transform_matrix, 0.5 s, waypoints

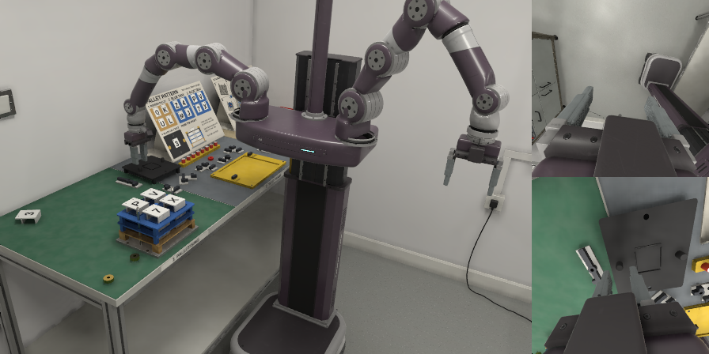R 99 -669 81, 0 1 -100, -99 10 0, 34. L 173 527 324, 0 0 -100, 0 -100 0, 94. Base. Camera 1338 548 817, -80 -42 -43, -48 88 4
right matrix: -0.102 -0.995 0.002 0.099 -0.995 0.102 0.009 -0.669 -0.009 -0.001 -1.000 0.081; gripper: 0.034
left matrix: 1.000 0.000 0.000 0.173 0.000 -1.000 -0.001 0.527 0.000 0.001 -1.000 0.324; gripper: 0.094
base: 0.000 0.000 0.000

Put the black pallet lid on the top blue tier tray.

right matrix: -0.102 -0.995 0.000 0.101 -0.995 0.102 0.002 -0.672 -0.002 0.000 -1.000 0.043
left matrix: 1.000 0.000 -0.001 0.173 0.000 -1.000 -0.001 0.527 -0.001 0.001 -1.000 0.324
